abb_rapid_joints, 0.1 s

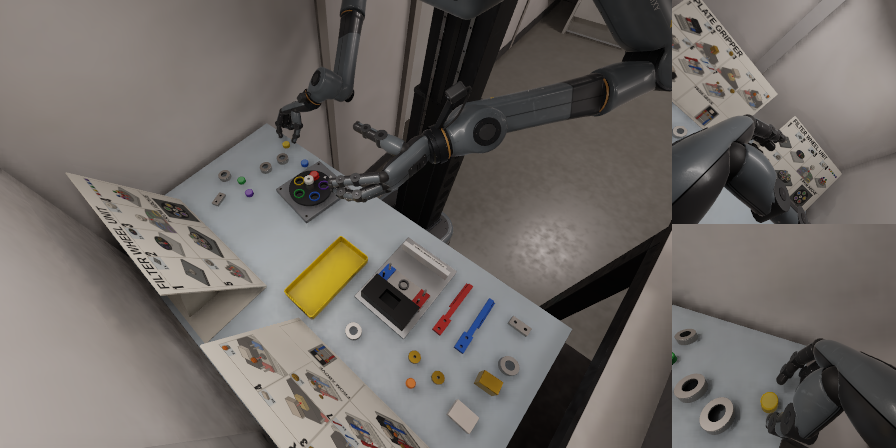R joints -23 32 -41 98 -39 -62 153, 365 -265 909, 48 18 -86, 19 -98 -9, 22, tips 17 20 123, 26 73 125, 6 44 75, -13 40 66. L joints -28 49 -18 131 -1 -9 135, 470 180 1231, 44 -89 -9, -84 -45 29, 96, tips 17 13 122, 29 -106 123, 6 -107 125, -18 -107 121. Torso joints 930. Camera 718 485 1643, -29 -44 -85, -77 64 -6
T_ROB_R: MoveAbsJ [-23.0,31.6,-40.9,98.3,-39.1,-62.3,153.1], vmax, fine, tool0;
T_ROB_R: g_MoveTo 21.7;
T_ROB_R: Set_thumb [16.8,20.1,123.4];
T_ROB_R: Set_index [25.9,72.7,124.5];
T_ROB_R: Set_middle [5.6,43.9,74.7];
T_ROB_R: Set_ring [-13.1,39.8,66.3];
T_ROB_L: MoveAbsJ [-27.7,49.2,-17.9,130.9,-1.4,-9.4,135.1], vmax, fine, tool0;
T_ROB_L: g_MoveTo 96.0;
T_ROB_L: Set_thumb [16.8,12.6,122.0];
T_ROB_L: Set_index [29.1,-106.0,123.5];
T_ROB_L: Set_middle [5.6,-106.9,124.6];
T_ROB_L: Set_ring [-18.0,-107.0,121.0];
Set_torso [930.4];

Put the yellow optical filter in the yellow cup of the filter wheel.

T_ROB_R: MoveAbsJ [-22.4,31.1,-41.1,97.6,-39.1,-62.4,153.0], vmax, fine, tool0;
T_ROB_R: g_MoveTo 21.6;
T_ROB_R: Set_thumb [16.8,19.5,123.2];
T_ROB_R: Set_index [25.5,72.0,124.5];
T_ROB_R: Set_middle [5.6,43.8,74.8];
T_ROB_R: Set_ring [-13.2,39.8,66.4];
T_ROB_L: MoveAbsJ [-27.7,49.3,-17.9,130.8,-1.3,-9.4,135.1], vmax, fine, tool0;
